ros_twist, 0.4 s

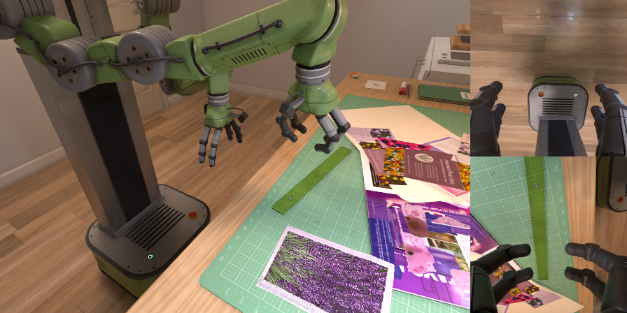R 658 36 843, 3 17 -99, -98 19 0, 42, tips 18 -29 130, 18 29 131, -18 29 131, -18 -29 131. L 381 78 715, 0 0 -100, 0 -100 0, 126, tips 18 74 147, 18 -74 147, -18 -74 147, -18 74 147. Camera 801 -465 1144, -47 68 -56, 84 55 -4

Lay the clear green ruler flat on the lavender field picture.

right_twist: {linear: {x: 0.001, y: 0.000, z: -0.004}, angular: {x: 0.00, y: 0.00, z: 0.00}}
right_gripper: {position: 0.043}
right_thumb: {thumb_x: 0.000, thumb_y: 0.000, thumb_z: 0.000}
right_index: {index_x: 0.000, index_y: 0.000, index_z: 0.000}
right_middle: {middle_x: 0.000, middle_y: 0.000, middle_z: 0.000}
right_ring: {ring_x: 0.000, ring_y: 0.000, ring_z: 0.000}
left_twist: {linear: {x: -0.001, y: 0.001, z: -0.008}, angular: {x: 0.00, y: 0.00, z: 0.00}}
left_gripper: {position: 0.126}
left_thumb: {thumb_x: 0.000, thumb_y: 0.000, thumb_z: 0.000}
left_index: {index_x: 0.000, index_y: 0.000, index_z: 0.000}
left_middle: {middle_x: 0.000, middle_y: 0.000, middle_z: 0.000}
left_ring: {ring_x: 0.000, ring_y: 0.000, ring_z: 0.000}
